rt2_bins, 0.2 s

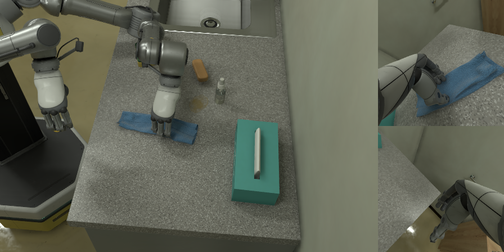R 562 85 156, 0 -1 -100, 87 -50 1, 58, tips 8 -12 132, 25 62 135, 7 61 135, -11 62 132. L 657 325 19, -1 1 -100, -61 79 1, 34, tips 12 -13 134, 25 -63 135, 7 -63 135, -11 -65 131. Camera 1247 -91 1003, -44 40 -81, 65 76 2

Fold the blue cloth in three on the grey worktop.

0 128 128 128 128 128 128 113 128 128 128 128 128 128 128 128 128 128 128 128 127 135 136 128 129 126 160 128 128 128 128 128 128 128 128 128 128 128 128
